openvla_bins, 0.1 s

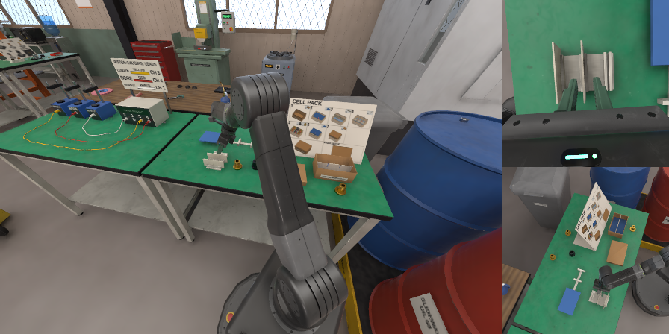R -157 -88 860, -40 62 68, 19 -67 72, 24. Base. Camera 602, 0 -73 -68

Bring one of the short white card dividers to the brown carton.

127 130 129 128 129 129 55 128 128 128
